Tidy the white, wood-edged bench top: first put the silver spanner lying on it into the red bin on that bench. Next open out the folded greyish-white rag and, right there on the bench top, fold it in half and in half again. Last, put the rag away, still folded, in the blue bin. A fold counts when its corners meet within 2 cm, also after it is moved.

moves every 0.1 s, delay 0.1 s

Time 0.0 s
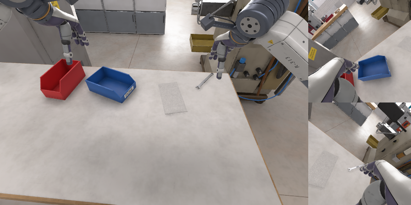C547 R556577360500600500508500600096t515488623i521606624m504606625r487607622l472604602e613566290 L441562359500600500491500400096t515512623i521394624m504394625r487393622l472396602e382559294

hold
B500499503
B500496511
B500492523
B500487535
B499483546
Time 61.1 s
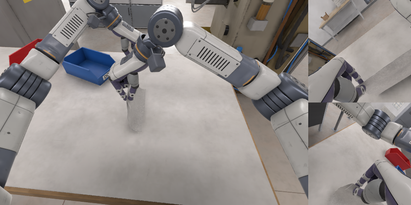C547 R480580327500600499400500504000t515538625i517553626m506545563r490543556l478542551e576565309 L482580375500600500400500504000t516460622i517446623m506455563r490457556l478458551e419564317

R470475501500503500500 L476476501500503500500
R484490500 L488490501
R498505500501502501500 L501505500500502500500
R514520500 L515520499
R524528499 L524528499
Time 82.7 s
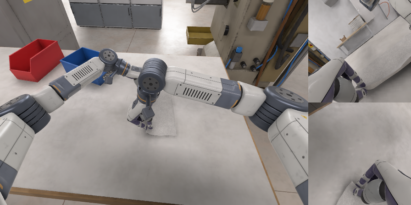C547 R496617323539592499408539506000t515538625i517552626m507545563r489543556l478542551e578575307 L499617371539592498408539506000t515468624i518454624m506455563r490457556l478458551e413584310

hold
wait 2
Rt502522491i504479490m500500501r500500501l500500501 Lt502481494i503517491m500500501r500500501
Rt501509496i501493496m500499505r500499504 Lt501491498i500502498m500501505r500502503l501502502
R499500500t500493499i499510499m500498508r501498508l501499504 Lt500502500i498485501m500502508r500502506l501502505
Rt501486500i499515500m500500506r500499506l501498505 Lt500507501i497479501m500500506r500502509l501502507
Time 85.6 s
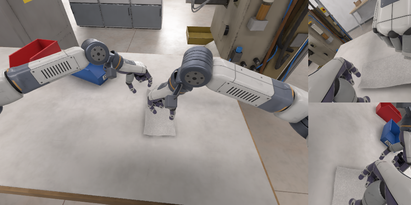C547 R511604328512599496417513554032t515514625i515579625m506544574r490540566l479539560e602574297 L488604361513599503411513456032t515486624i515421625m506457574r490460566l479461559e394564304

R525492511502531512500 L495492481493469504500
R518495511499531511500 L499494480493469498500
R513496511497530510500 L502496481494469493500
R511497512497531509500 L503497480495469491500e496499497
R510497512497531509500 L503497480495469491500
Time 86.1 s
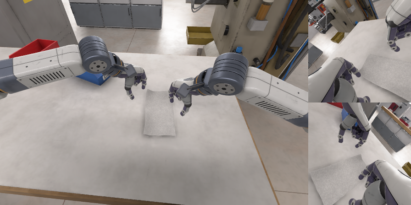C547 R522600334490599497457498590032t515514625i515579625m506544574r490540566l479539560e613577287 L486600351510599497446503416032t515486624i515420625m506457574r490460566l479461559e391558302

R509498510496529509500e498503501 L504496480495470491500
R508498508497524508500e498502501 L504497483496475492500
R505498507498517506500e498501501 L503498489497483494500
R503499504499511503500 L501500494498490497500
L500501497499496499500
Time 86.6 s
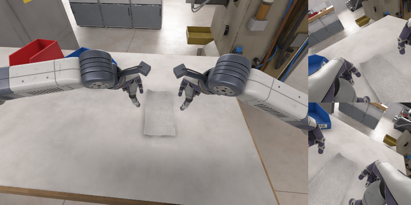C547 R526598339474597501502500600032t515514625i515579625m506544574r490540566l479539560e613579287 L489598342526597498490501401032t515486624i515420625m506457574r490460566l479461559e391559303

R500500500500501500500
L500500500
hold
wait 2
L501500500
hold
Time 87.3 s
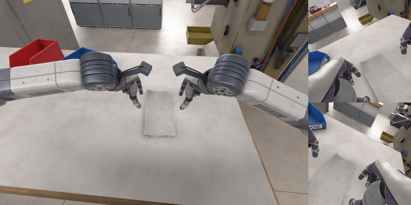C547 R526598339473596501506500600032t515514625i515579625m506544574r490540566l479539560e613579287 L489598341526596498493500400032t515486624i515420625m506457574r490460566l479461559e392559303

hold
hold
R498504501500500501500t500504500i500498500 L501504500500499499500t500496500i500502500
R495509503500499502500t500511499i500491500m500500498r500500498l500500499 L503508501499499498500t501490499i501509499m500500498r500500499l500500499
R491516506500499504500t500504499i500497500m501500500r500501500l500501500 L506515503499499496500t500496500i500503500m500499500r500500501l501500500
R489521508500499505500t500511498i501490499m500500498r500501498l500500499 L507521506500498495500t501489499i501510499m500500498r500500499l500499499
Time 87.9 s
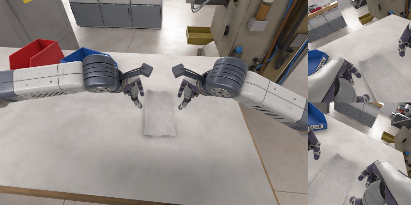C547 R525601340472596501505500600023t515521624i515574625m506544573r490540565l479539559e612580287 L490601342528596498494499400024t515480624i516426625m506457573r490460565l478461559e392561303

R487525509500498506500t500496500i500502500m500500501r500500501l500500501 L508526507500498494500t499503501i499498501m500500501r500500501l500500501
R486526509501498506500 L509526507500498494500l500500501
R486525508501499506500 L509525506500498494500
R488524507501499505500 L508523505500498495500t500503500e504514500
R492520505500499504500 L505520504500499496500e502510499
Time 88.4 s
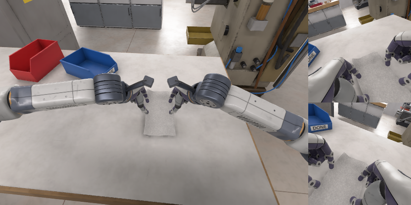C547 R518613344462592501503500600026t515518624i515575625m506544574r490540566l479539560e609589285 L495613345538592499498499400026t515482625i515425626m506456574r490460566l479461560e394570303

R495516503 L503516503
R498513502 L501513501
R499511500 L501510499
R500507500 L500508500
R500505500 L500506500
